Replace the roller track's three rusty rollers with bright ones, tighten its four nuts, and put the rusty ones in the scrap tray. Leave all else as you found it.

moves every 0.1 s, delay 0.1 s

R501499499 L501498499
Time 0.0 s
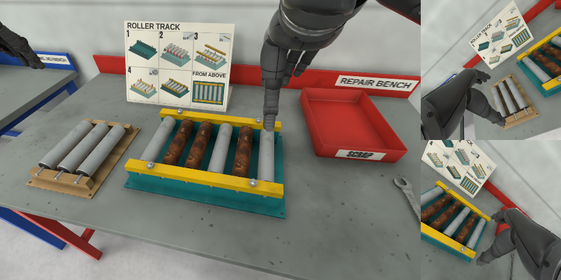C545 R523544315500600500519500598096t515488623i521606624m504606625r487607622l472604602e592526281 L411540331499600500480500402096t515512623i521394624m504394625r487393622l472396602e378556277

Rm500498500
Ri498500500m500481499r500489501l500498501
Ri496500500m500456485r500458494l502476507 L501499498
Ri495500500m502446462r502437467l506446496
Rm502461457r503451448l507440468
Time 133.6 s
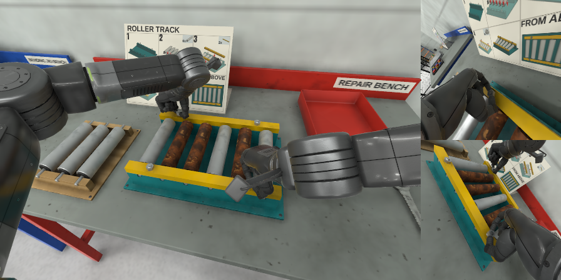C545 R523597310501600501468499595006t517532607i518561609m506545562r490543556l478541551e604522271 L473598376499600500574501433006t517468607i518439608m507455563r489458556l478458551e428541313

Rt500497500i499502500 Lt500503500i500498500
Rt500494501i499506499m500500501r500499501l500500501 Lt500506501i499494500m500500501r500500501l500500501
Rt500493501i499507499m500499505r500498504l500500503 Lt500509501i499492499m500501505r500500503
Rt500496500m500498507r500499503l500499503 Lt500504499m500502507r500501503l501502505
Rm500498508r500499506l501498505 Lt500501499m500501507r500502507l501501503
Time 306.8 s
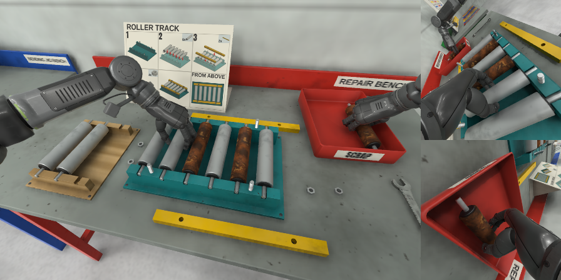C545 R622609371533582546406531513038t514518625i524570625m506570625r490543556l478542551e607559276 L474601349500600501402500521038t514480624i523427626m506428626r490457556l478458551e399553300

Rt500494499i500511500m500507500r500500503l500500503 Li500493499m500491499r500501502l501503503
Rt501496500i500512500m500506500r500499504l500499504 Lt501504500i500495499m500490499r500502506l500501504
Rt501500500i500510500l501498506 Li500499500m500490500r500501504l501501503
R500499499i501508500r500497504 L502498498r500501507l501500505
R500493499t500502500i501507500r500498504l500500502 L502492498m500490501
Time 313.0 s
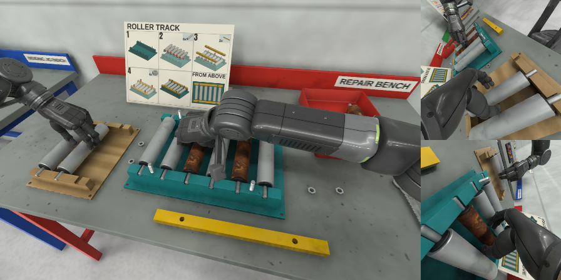C545 R491599344511587549402500522049t515515624i524578625m506579625r490540566l479539560e583556290 L403604352500600501402500521049t515485624i523421626m506421625r490460566l478461560e383554284

R501506499 L501505500
hold
Rm501502501
Ri500501501m501503501
Rt500504500i500496500m501496500 Lt500495500i500505500m500505500
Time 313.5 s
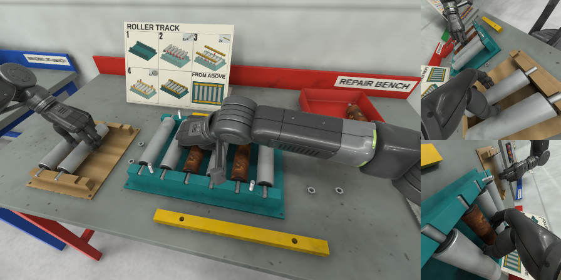C545 R491601344510587549402499522046t515516624i524577625m506576625r490540566l479539560e583558290 L403606353500600501402500521049t515485624i523421626m506421625r490460566l478461560e384556285

Rt500505500m500496500
Ri500495500m500496500 Li500505500m500505500
Rt500504500i500496500m500502500 L501498498t499496500i500505500m500505500
Rt500500501i500496500 Li500501500m500501500
Rt500504500i500498500m500498500r500501500 Lt500496500m500499500
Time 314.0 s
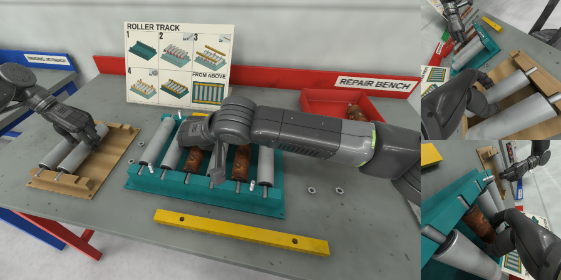C545 R491601344510587549402500522038t515520624i524572625m506572625r490540566l479539560e583558290 L403606352500600501402500521038t515480624i523427626m506427625r490460566l478461560e384555285

Rt501516496i499493498m500491498r500501498l500500498 Lt501490498i500506498m500505498r500500499l501500499
Rt502527492i498487497m500487496r500500497l501500497 Lt502479495i499513497m500512496r500500497l501500497
Rt503530490i498485496m500486495r500500497 Lt503471491i498518496m500516495
Rt503530490i498484496m499484495r500500497l501501497 Lr500500497l501500497
Rr500500497 Lt503470490m499515495r500500497
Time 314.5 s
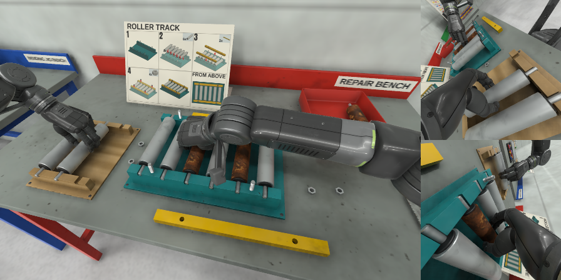C545 R491601344511587549402500522033t515523624i523571625m506571625r490540563l479539557e583558290 L403606352500600501402500521034t515477624i523429625m507429625r490460563l479461557e383556284

Rr500500497l500500498 Ll500500498
Ri499484496r500501497l500500498 Lr500500497l500500498
hold
Rr500501498l500501498 Li499517495r500499497l500499498
hold
Rr500501498l500501498
R500497499 L501497499r500499498l500499498
R500494499 L501495499
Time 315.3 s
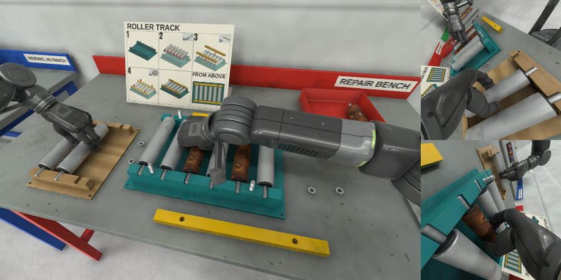C545 R491601344511587549402500522033t515523624i524571625m506571625r490541557l478541552e583558290 L403606352500600501402500521033t515477624i524429625m506429625r490459558l479460553e383555284

R501491499r499501499l500501499 L501492499
R501488499e499491500 L501490498r500498499l500499500
R501488498 L501490498
R500487498 L501491498
R501484498 L502485499
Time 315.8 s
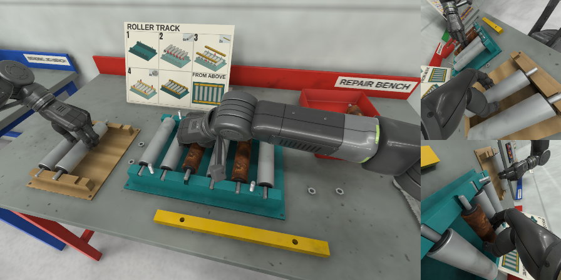C545 R491598344511587549402500522033t515523624i524571625m506570625r490542556l478542551e583555289 L403604352500600501402500521034t515477624i524429625m506429625r490457556l478458551e383555284

R501474499 L504474499
R501467499 L505466499e503488503
R501465498 L506465498
R510472500 L506465498
R526485504500499499500 L506466498
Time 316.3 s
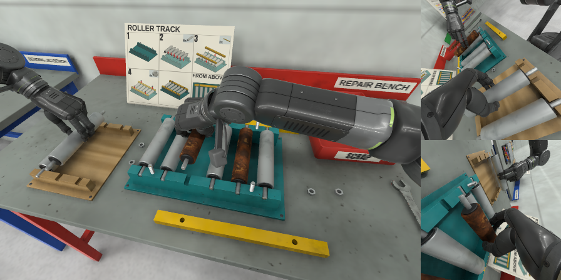C545 R491586344511587549402500522033t516523624i524571625m505570625r490543556l478542551e583549290 L404593353500600501402500521034t515477624i524429625m506429625r490457556l478458551e384551285

R538494508 L511473498
R541497508500499498500 L523485497
R541497508 L531495496
R539496509499499498500e521499490 L533499496e501499501
R539497509 L532499496
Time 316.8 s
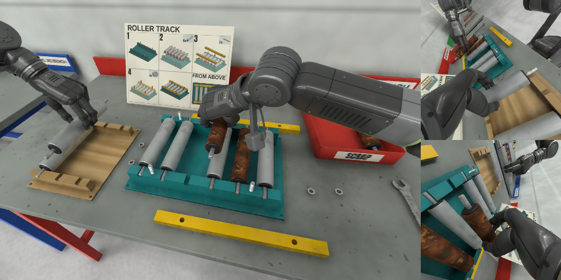C545 R506583347512587549402502520033t516523624i524571625m505570625r490543556l478542551e594549285 L411583352500600501402500521034t515477624i524429625m506429625r490457556l478458551e384549286

R540497509500500498500 L533497496
R541496509500500498500 L534496496
R540496509500499498500 L534496496
R540496509 L533497496
R540497509499499498500t501529491i497483496m500485494r500501500e513500490 L533497495e506497507
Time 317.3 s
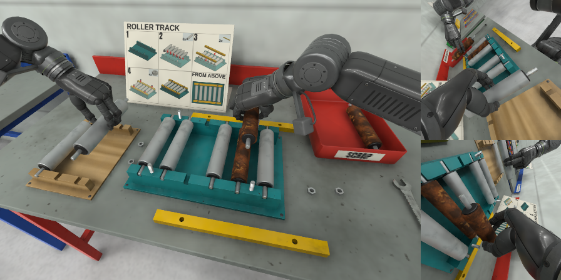C545 R527582353514587548402505519033t516523624i524571625m505570625r490543556l478542551e604549278 L428582350499600501402499521034t515477624i524429625m506429625r490457556l478458551e385548287

R541497509 L533497495
R541497508500499498500 L533497496
R541497507500499498500 L533498496
R540499508500500498500 L533498496
R542500510500500498500 L534498496
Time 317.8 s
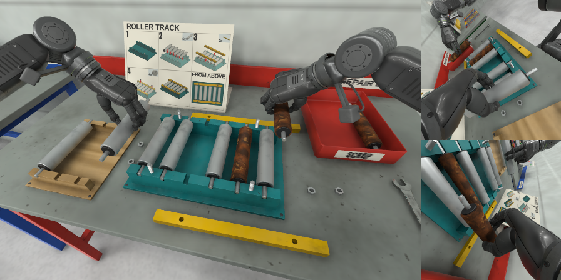C545 R550581358516586548402509517033t516523624i523571626m506570625r490543556l478542551e611551273 L446582349499600501402499521034t515477624i524429625m506429625r490457556l478458551e389547290

R542501510500499498500e505501496 L533498496e513496511
R544500510500499498500 L534498496
R543500509500499498500 L533497496
R543501509500500498500 L533497496
R542501509500500497500 L532497496
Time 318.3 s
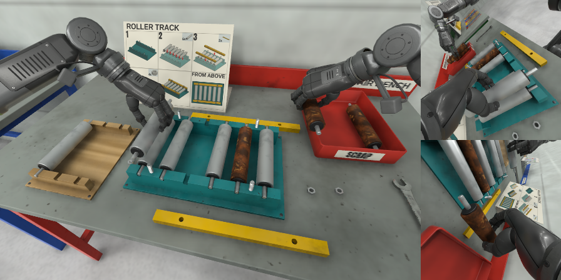C545 R570582364518586548402512516033t516523624i523571626m506570625r490543556l478542551e614552270 L462583348500600501402500521034t515477624i524429625m506429625r490457556l478458551e394546296

R543501510500499497500 L534497496e518496513
R542502510500499498500 L534497496
R541503509500499498500t500529490 L534496496
R542502509500500497500 L534496496
R534503506500500498500 L526500496
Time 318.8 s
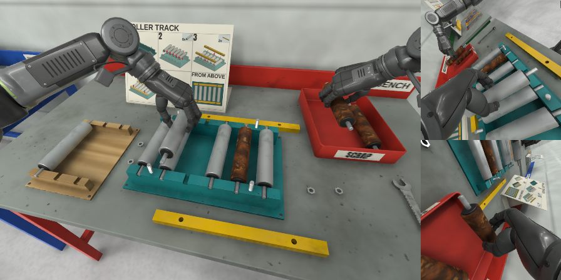C545 R595585370520586547402515514033t515523624i523571626m506570625r490543556l478542551e611553272 L481582346500600500402499521034t515477624i524429625m506429625r490457556l478458551e403545302

R521508502 L515508497e510501506
R510513499 L506514497
R507514499 L503515497
R508515499e496504503 L502516497t504470490m500514496
R508516498 L502516498
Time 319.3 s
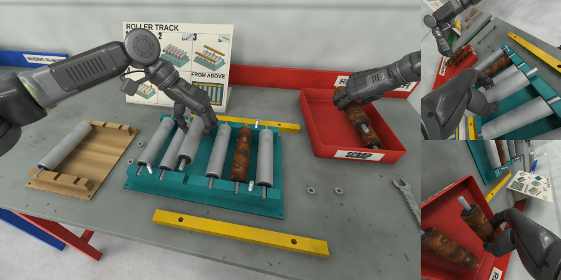C545 R606591373522585547402517514033t514523624i523571626m506570625r490543556l478542551e608554275 L489588345500600500402499521033t515477624i524429625m506429625r490457556l478458551e407547305

R506511498 L501512499500501500500
R502504498 L501505499
R499498498
hold
hold
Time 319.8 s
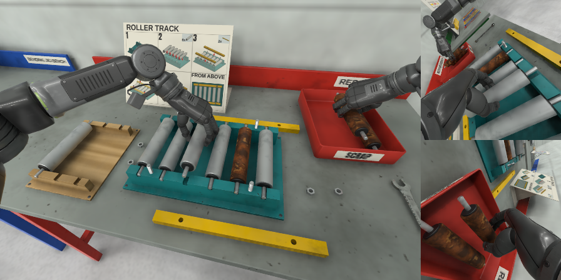C545 R609597373522585547402517514033t514523624i523571626m506570625r490543556l478542551e608556275 L490594345500600500402500522034t516477624i524429625m507429626r490457556l478458551e407550305

hold
L499497499
R498497498 L498497499
R497497497
R498497497
hold
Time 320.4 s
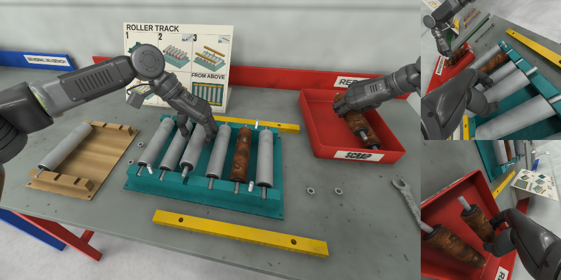C545 R608597373522585547402517514033t514523624i523571626m506570625r490543556l478542551e608556275 L490594346500600500402500522034t516477624i524429625m507429626r490457556l478458551e407550305

hold
hold
R499500498 L500500499
R499502498 L500502499
R499503498 L500502499
R498502498 L500501499
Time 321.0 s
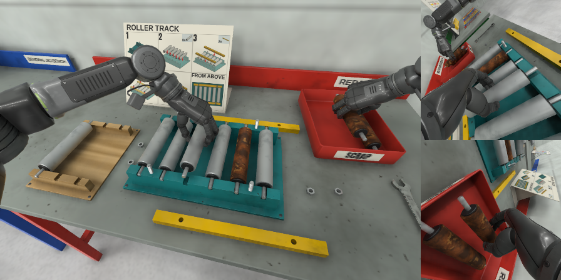C545 R608598373522585547403517514033t514523624i523571626m506570625r490543556l478542551e609557275 L490595346500600500402500522034t516477624i524429625m507429626r490457556l478458551e407550305

R498503498t503529491 L500501498
R499503498 L499501498
R499503498 L499502499
R499502498 L499502499
R499503498 L500502499
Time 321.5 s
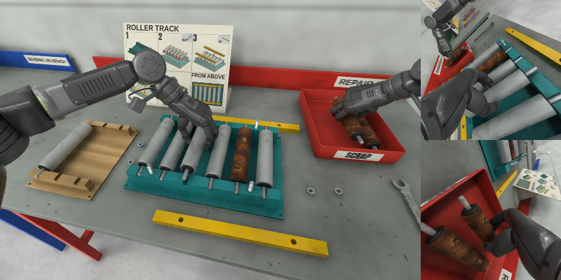C545 R608601373522585547403517514033t515523624i523571626m506570625r490543556l478542551e609558275 L490597346500600500402500522034t516477624i524429625m507429626r490457556l478458551e407551305

R500503499 L500502499
R499503499 L500502499
R499502499 L500501499
R499502498 L500501499
R500502498 L499502498
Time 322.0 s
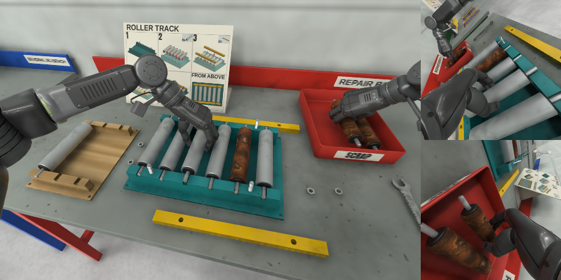C545 R608604373522585547402517514033t515523624i523571626m506570625r490543556l478542551e608560275 L490599346500600500402500522034t516477624i524429625m507429626r490457556l478458551e407552305

R500502498 L499502498
R499503498 L500502498
R499503498 L501503499
R499503498 L500502499
R499497498 L500497499
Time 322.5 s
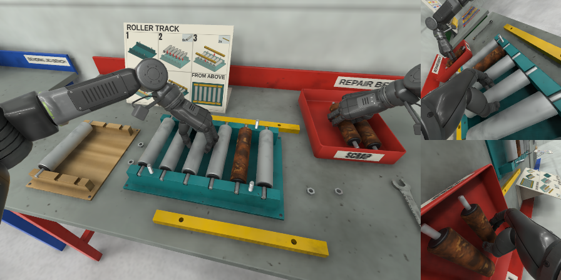C545 R608607373522585547402517514033t515523624i523571626m506570625r490543556l478542551e608561275 L490601346500600501402500522033t516478624i524429625m507429626r490457556l478458551e407553305

hold
hold
hold
hold
hold
L501498498
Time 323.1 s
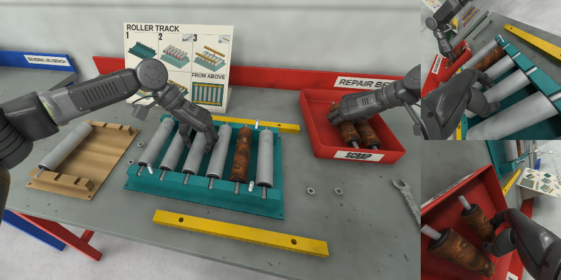C545 R608607373522585547403517514033t515523624i523571626m506570625r490543556l478542551e608561275 L490601346500600500403500522033t516478624i524429625m507430626r490457556l478458551e407553305

R500499498t501529491i499484495m500485494
R500500498
R500501498
R500501498
R500501498 Lt503469489i497516496
R499501498
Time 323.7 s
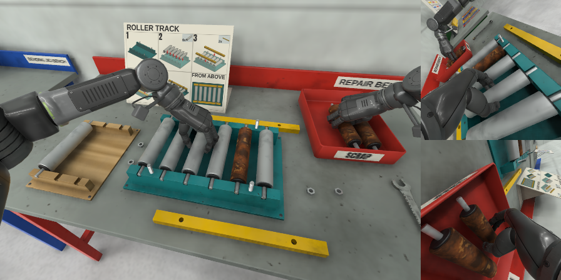C545 R608608373522585547403517514033t514522624i524570625m506570625r490543556l478542551e608562275 L490601346500600501402500522033t516478624i524430625m507430626r490457556l478458551e407553305

R499501498
R499502498
R500502498
R500497498 L500497499
hold
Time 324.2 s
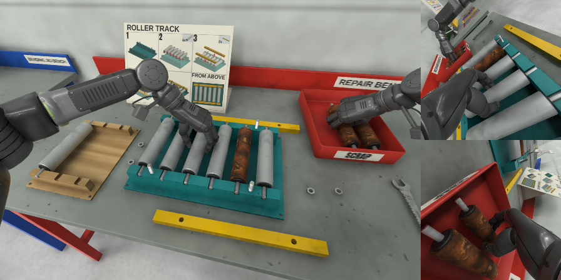C545 R608609373522585548403517514033t514522624i524570625m506570624r490543556l478542551e608563275 L490601346500600501403500522033t516478624i523429626m507429626r490457556l478458551e408554306

hold
hold
Rt503530490
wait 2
R500498498 L500498499
R502498497 L500499499
R503498497
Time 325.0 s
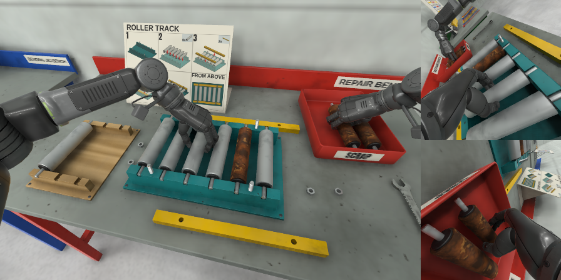C545 R609609373522585547402517514033t514522624i524570625m506570624r490543556l478542551e608563275 L490601346500600500403500522033t516478624i523429626m507429626r490457556l478458551e407553305

R503498497
R503498498
R504500498t503526492i498487496m500487495 L500500498t502473492i499514497m499512496
Rt501511498i499494499m500494498 Lt501489498i500506499m500505499
Rt500499500i500501500m499500500 Lt500501500i500499500m500499500
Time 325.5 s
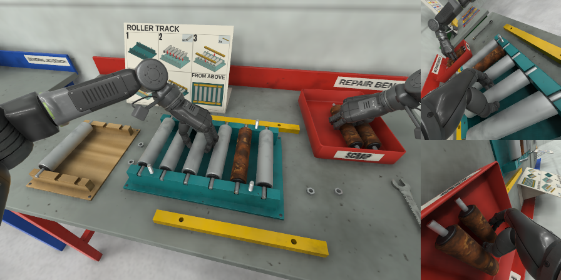C545 R610609373522585548402517514033t514522624i524570625m507570624r490543556l478542551e608563275 L490601346500600501403500522034t516478624i523429626m506429626r490457556l478458551e407554305

Rm500501500
Rt500498500i500501500m500501500 Lt500501500i499498500m500498500
Rt500497500i500501500m500501500 Lt500502500i500498500m500497500
Rt500494500i500504500m500503500 Lt500504500i500496500m500494500
Rt501492500i499506500m500507500r500500503l500499501 Lt500506500i500494500m500490500r500501502l500500503
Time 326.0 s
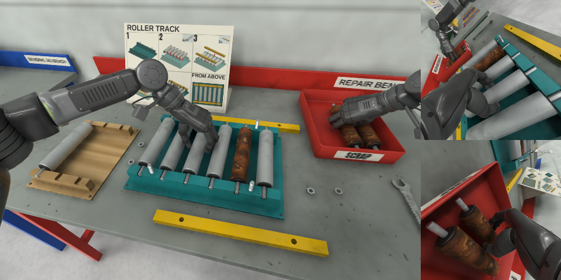C545 R610609373522585547403517514037t514521624i525573626m506573625r490543556l478542551e608563275 L490601346500600501402500522038t516480624i523426626m506428626r490457556l478458551e408554306

R501499499i499504500m500507500r500498506l501498505 L501500499i500496500m500490499r500502506l501502505
Rt502494500m500503500r501496505l501499504 Lt500502500m500489500r500502504l501503506
Rm500499501r500498505l501499506 Lm500489500r500502506
Rr500501503 Lt499502500m500488500r500501505l500500502
Rt502497501r500501503l500499503 Lm500487500l500500502
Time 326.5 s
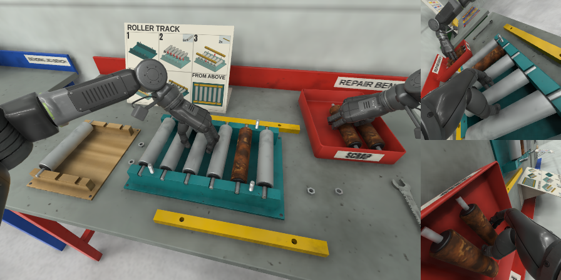C545 R611609373522585547403517514049t514515624i524578626m506579625r490540562l479540556e608563276 L490601346500600500402500522045t516484624i523421626m506426624r490459562l479461557e408554306

R500494498t502498501m500499500r500500502 L503494498t499503500m500487501
R499487498l500500501 L503486498t499504500m500486501
R499481499t501501500r500499501 L503481498m500487502r500500501
R499479498t499502500m500501500 L501480498t500500501
R496476497t499502500 L492474499t500499500m500504500
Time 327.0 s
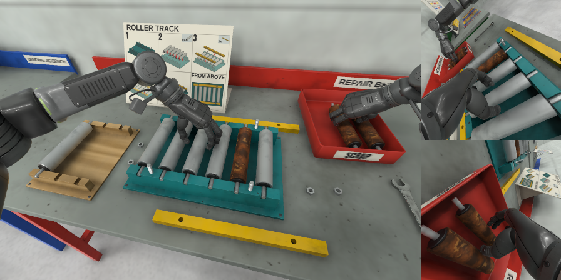C545 R610604373522585547403517514050t516513625i524578626m506578626r490540566l479539559e608561275 L490596346500600500402500522055t515487624i523421626m506412625r490460566l478461559e407552305

R493470496i500501500 L482469500m500509500
R491465495 L470476501e485490491
R489466494e503484498 L461488502
R479476490500500501500 L455498503m500502500
R467486486500500502500 L455500504
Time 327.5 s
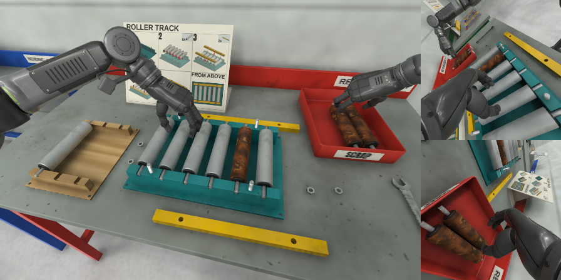C545 R606589371522585547403517514049t515515625i524579626m506579626r490540566l479539559e611555274 L477586347500600501402500522050t515485624i523421626m506420626r490460566l479461559e401548302

R460497481500501503500 L455503504
R458496482501501503500 L455500504
R458496481501501503500 L455500503
R458497481500501503500e507501492 L456500503
R458497480500501503500 L456499504
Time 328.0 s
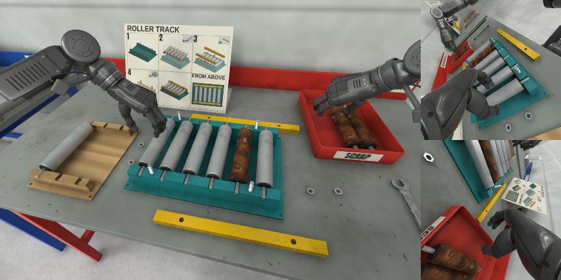C545 R585587362519586548402513516049t515515625i524579626m506579626r490540566l479539559e618557267 L453588349500600501402500522049t515485624i523421626m506421625r490460566l479461559e391550294

R459497481500501503500 L456499503e489498489
R459497481500501503500 L456500503
R459496482501501503500 L455500503
R459494482501501503500e498496502 L455499503
R459496481500501503500 L456500503
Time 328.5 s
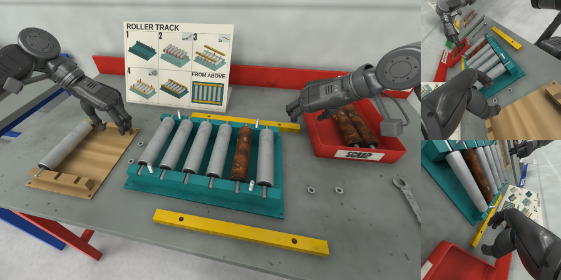C545 R563585352516586548402508518049t515515625i524579626m506579626r490540566l479539559e620556264 L429587351500600501402500522049t515485624i523421626m506421626r490460566l479461559e385550287

R460496481500501503500 L458500504
R461497481501501503500 L458500504
R461496482501501503500 L458499505
R461497482500501503500 L457498505
R460496482500500503500e488495512 L456498504e509494510
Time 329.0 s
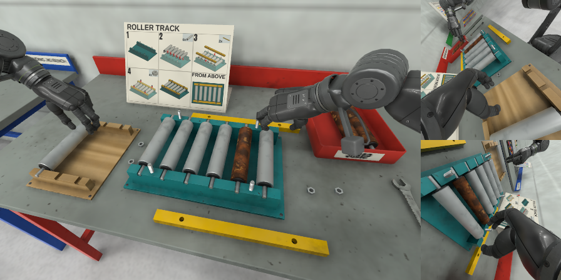C545 R544584344514586548402504521049t515515625i524579626m506579626r490540566l479539559e617555268 L409588353500600500402500522049t515485624i523421626m506421625r490460566l479461559e385550286

R461497482501500503500 L457499503500499501500
R467503486 L468504502
R476512492 L481511501
R483516497 L489516501
R485516497 L490516500
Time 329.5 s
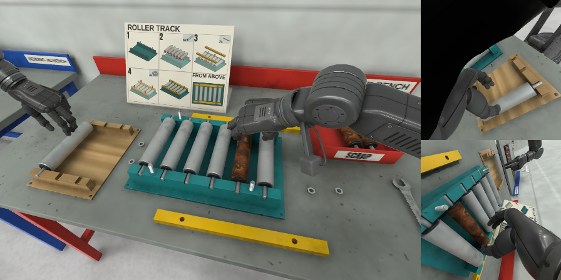C545 R525587337511587549402500521049t515515625i524579626m506579626r490540566l479539559e611555274 L390591355500600500402500521049t515485624i523421626m506421625r490460566l479461559e390549292

R489511496 L494511499
L498503499
hold
hold
hold
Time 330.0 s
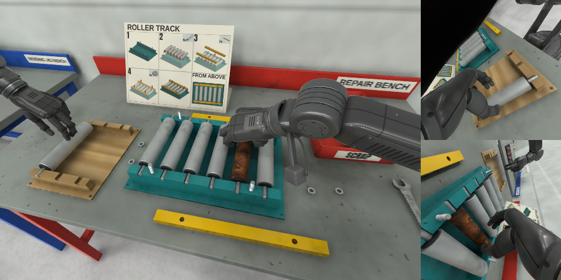C545 R521590336511587549402500521049t515515625i524579626m506579626r490540566l479539559e609558276 L387595356500600500402500521049t515485624i523421626m506421626r490460566l479461559e391551293

hold
R501499500
R502499500 L502498498
R502499500
L502499498
hold
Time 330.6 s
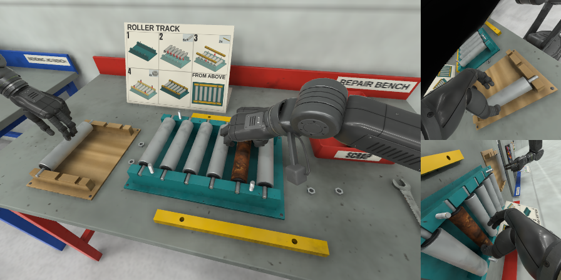C545 R522591337511587549402500521049t515515625i524579626m506579626r490540566l479539559e609558275 L387595356500600500402500521049t515485624i523421626m506421625r490460566l479461559e391551293

hold
R500506499 L501505500
R500512499 L502511501
R500514499 L502513501
R501512499 L502511500
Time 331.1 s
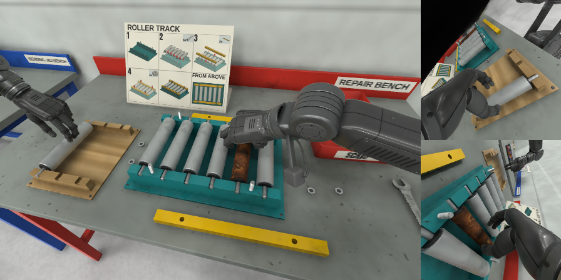C545 R521593337511587549402500521049t515515625i524579626m506579626r490540566l479539559e609559276 L388598356500600500402500521049t515485624i523421626m506421625r490460566l479461559e391552294

R501511498 L501511498
R501511499 L501511498
R501511499 L501511498
R501511499 L502510498
R501507499
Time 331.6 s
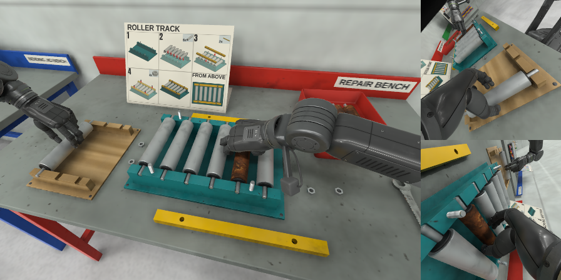C545 R521600337510587549402500521049t515515625i524579626m506579626r490540566l479539559e609563275 L388605356500600500402500521049t515485624i523421626m506421625r490460566l479461559e392555294

L501501498
hold
Rt500503500i500497500m501498500 Lt500497500i501504500m500503500
Rt500505500i500495500m501496500 Lt500495500i501506500m500505500
Ri500495500m500496500 Li500506500m500505500
